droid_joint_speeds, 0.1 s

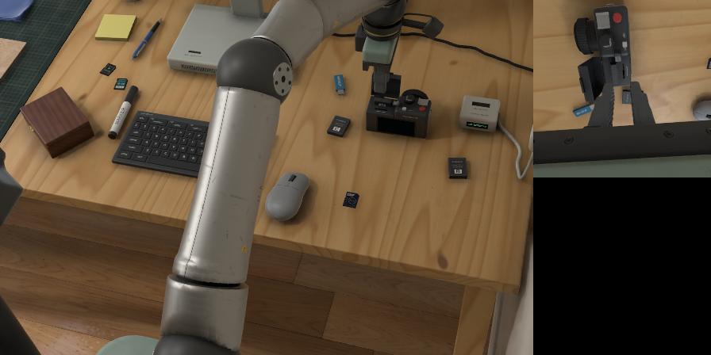R joints -2 51 -22 62 18 70 71, 692 -105 867, -1 0 -100, -100 -1 1, 19. Torso joints 419. Camera -358 -312 1934, 58 25 -78, 29 -95 -10

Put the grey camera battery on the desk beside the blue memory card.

[0.02, 0.15, 0.03, -0.10, 0.02, -0.06, 0.02, 0.83, 0.000]
